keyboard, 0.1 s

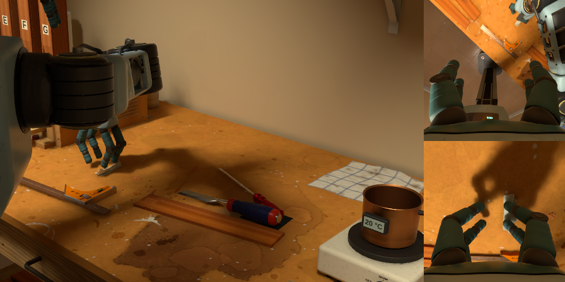R -254 591 1430, 0 100 -1, 85 0 -52, 30, tips 18 -23 131, 19 23 131, -19 24 131, -19 -23 131. L -370 238 1278, 0 100 0, 100 0 5, 112, tips 19 66 131, 19 -66 131, -19 -66 131, -19 66 131. Camera 1496, 0 36 93, 100 -1 0

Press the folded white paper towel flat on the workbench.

R> d2 r9 s8 x1
